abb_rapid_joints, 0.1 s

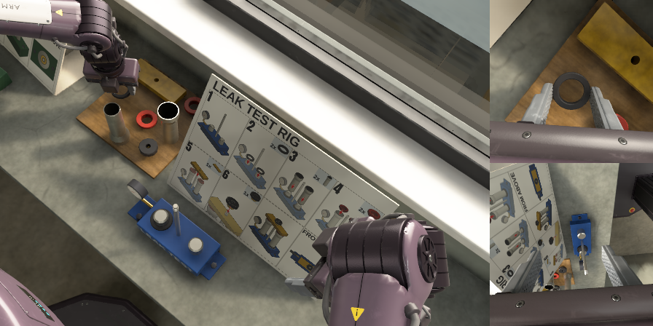R joints -4 133 17 107 -67 60 44, 421 -300 334, 1 34 -94, -100 3 0, 75. L joints 107 40 -125 88 -65 2 -8, 572 285 56, 17 12 -98, 58 -82 0, 46. Torso joints 697. Base. Camera 196 -275 970, 40 21 -89, 61 -79 10
T_ROB_R: MoveAbsJ [-3.9,132.9,17.4,107.0,-66.6,60.0,44.2], vmax, fine, tool0;
T_ROB_R: g_MoveTo 75.0;
T_ROB_L: MoveAbsJ [107.3,40.3,-124.9,87.6,-65.1,2.2,-8.5], vmax, fine, tool0;
T_ROB_L: g_MoveTo 46.3;
Set_torso [696.9];
Set_base [0.0,0.0,0.0];

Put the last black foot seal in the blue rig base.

T_ROB_L: MoveAbsJ [111.8,41.4,-123.1,88.8,-70.1,4.8,-9.1], vmax, fine, tool0;
T_ROB_L: g_MoveTo 36.4;
Set_base [0.0,-0.1,0.0];
